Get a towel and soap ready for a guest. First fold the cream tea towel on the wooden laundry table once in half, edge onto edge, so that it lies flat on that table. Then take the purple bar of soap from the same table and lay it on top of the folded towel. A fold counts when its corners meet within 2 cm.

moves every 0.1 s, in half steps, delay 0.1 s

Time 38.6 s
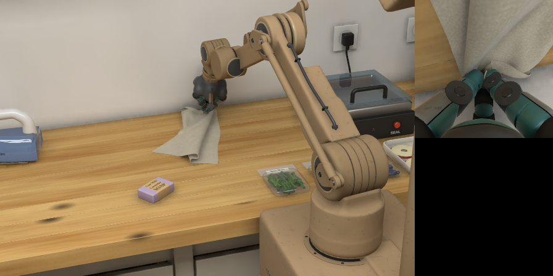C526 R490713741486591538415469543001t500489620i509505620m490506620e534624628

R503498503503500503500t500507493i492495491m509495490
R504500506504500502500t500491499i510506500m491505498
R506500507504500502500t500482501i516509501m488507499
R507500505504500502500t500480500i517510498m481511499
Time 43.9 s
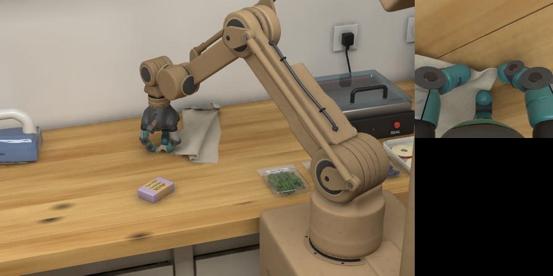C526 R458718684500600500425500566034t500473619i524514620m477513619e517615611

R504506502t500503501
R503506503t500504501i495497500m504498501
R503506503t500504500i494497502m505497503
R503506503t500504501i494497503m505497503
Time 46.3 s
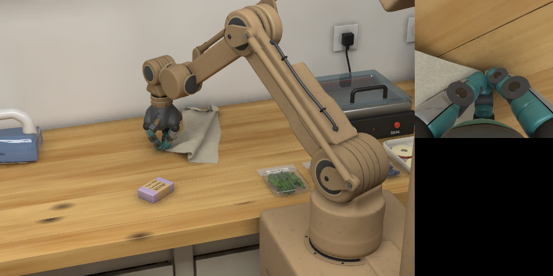C526 R459717684499600500425500566001t500493618i512507621m490506620e518615611

Ri477487478
Ri476486478m521488479
hold
hold
Rm521488479
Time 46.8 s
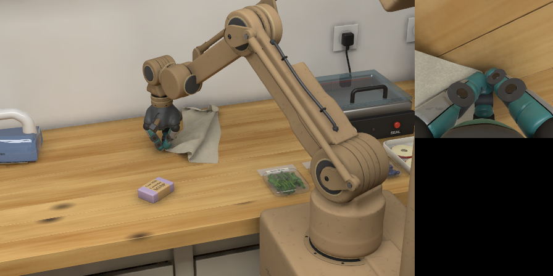C526 R460717684500600500425500566000t500493618i511506621m491505619e518615611

hold
hold
R500490500
R500472500500502500500
R505456498500518500500t500520482i475486475m522487477
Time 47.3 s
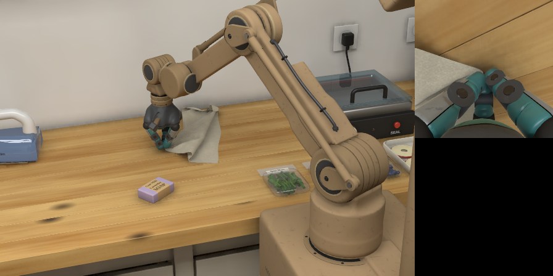C526 R460716684500600500425500566000t500493618i511506621m491505619e518614611

R511448496500540500500
R511448494501548498500
R511454494501546498500
R506470496500530500500
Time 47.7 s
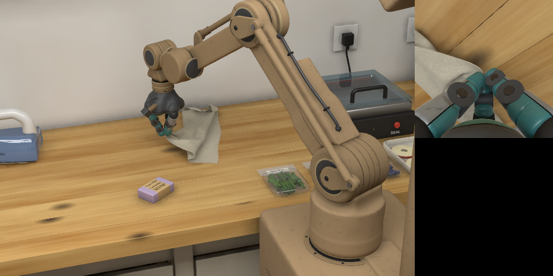C526 R461705683500600500446500584000t500493618i511506621m491505619e521609608

Rt500521481i474485473m523487476
hold
R500500500500500500500
hold
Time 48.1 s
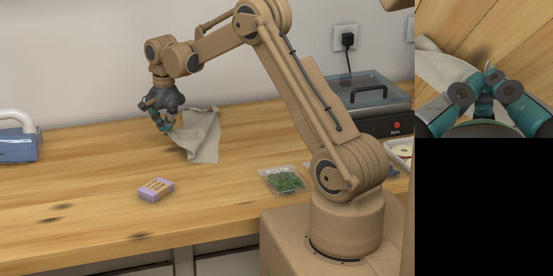C526 R462703683500600500454500589000t500493618i511506621m492505619e522607606

hold
hold
hold
hold
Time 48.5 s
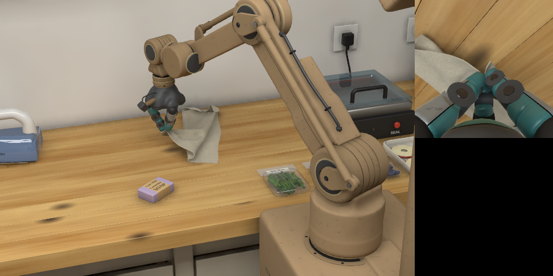C526 R462703683500600500454500589000t500493618i511506621m492505619e522607606

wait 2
R509480499
R519458502
R525444502
R524442504
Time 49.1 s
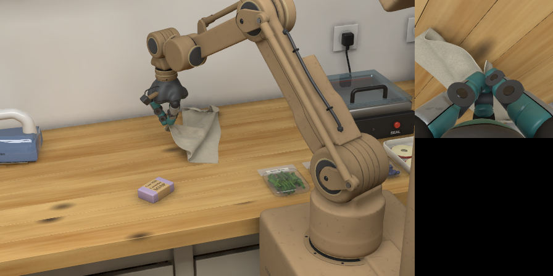C526 R464698683500600500454500589000t500493618i511506621m492505619e524605605

R524440504
R526440505t500521481
R525440502
R523442501
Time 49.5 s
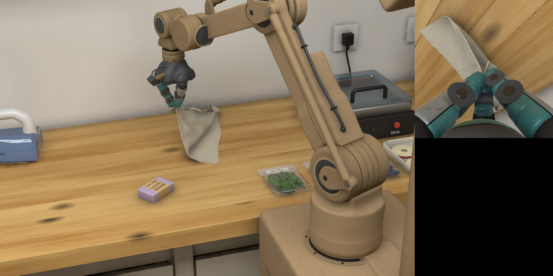C526 R470684684500600500454500589000t500493618i511506621m492505619e530599601

R521452502
R517464501
R511480500
R504492500
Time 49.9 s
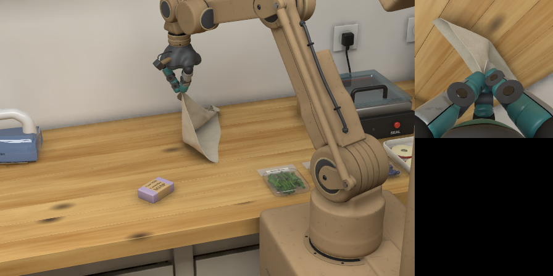C526 R474674684500600500454500589000t500493618i511506621m492505619e533596598

hold
hold
R500500500
hold
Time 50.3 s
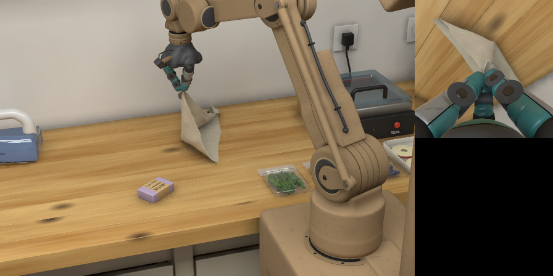C526 R475674684500600500454500589000t500493618i510506620m492505619e534595597

hold
hold
hold
R481506489
R460512481500498500500
